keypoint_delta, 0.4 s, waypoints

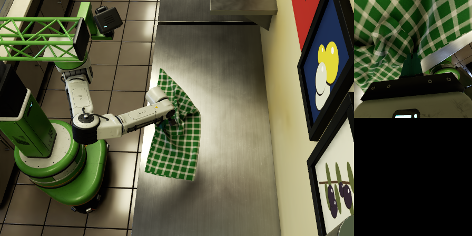R -133 1392 860, 2 100 2, -61 3 -79, 3. Camera 2339, -4 84 54, 100 5 0

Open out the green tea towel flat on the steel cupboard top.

R501493501498501497504501504
